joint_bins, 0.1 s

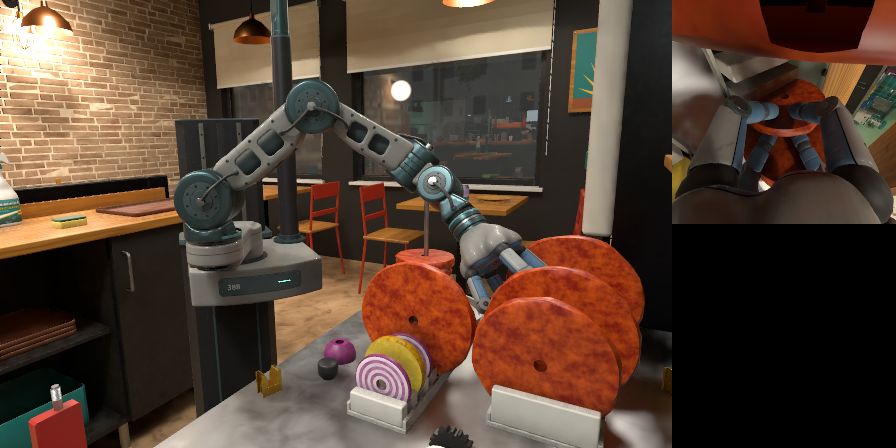R joints 18 -87 44 87 38 13 62, 604 390 114, 71 19 -67, 70 -31 65, 28, tips 0 -23 157, 23 0 158, 0 24 157, -24 0 158. Torso joints 566. Base. Camera 1122 -96 382, -93 31 -19, 32 95 -3

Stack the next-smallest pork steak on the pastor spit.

129 127 124 129 129 130 126 13 128 136 122 116 128 117 128 117 117 139 128 117 128 128 128 128
